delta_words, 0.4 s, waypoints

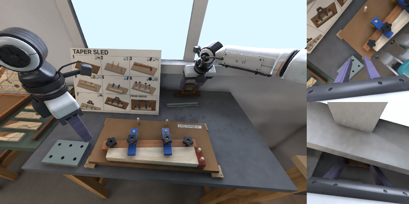R 203 382 542, -2 90 44, 100 0 6, 83. L -229 328 212, 0 100 0, 74 0 -67, 44. Base. Camera 440, 0 67 74, 100 0 0

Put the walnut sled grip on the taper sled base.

R right 1 up 21 near 6 close 10 L right 0
